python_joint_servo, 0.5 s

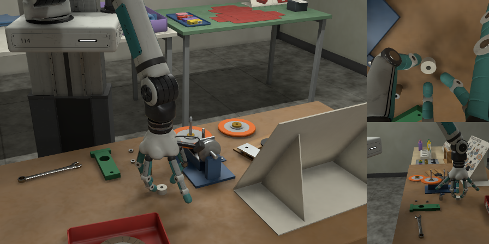R joints -38 58 89 0 33 111, 514 355 35, 0 0 -100, 29 -96 0, 44, tips 0 -30 147, 109 -35 133, 18 24 147, -18 24 146, -113 -37 129. Torso joints 861. Camera 1439 381 664, -89 3 -45, 3 100 1
arm.servo_j([-0.662, 1.006, 1.555, -0.001, 0.580, 1.942])
arm.gripper.move(0.044)
arm.move_thumb(0.000, -0.030, 0.147)
arm.move_index(0.109, -0.035, 0.133)
arm.move_middle(0.018, 0.024, 0.147)
arm.move_ring(-0.018, 0.024, 0.146)
arm.move_little(-0.113, -0.037, 0.129)
torso.move(0.861)

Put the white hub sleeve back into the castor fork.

arm.servo_j([-0.663, 1.048, 1.529, -0.001, 0.562, 1.943])
arm.gripper.move(0.042)
arm.move_thumb(0.000, -0.029, 0.146)
arm.move_index(0.113, -0.036, 0.129)
arm.move_middle(0.017, 0.023, 0.146)
arm.move_ring(-0.017, 0.024, 0.146)
arm.move_little(-0.112, -0.037, 0.130)
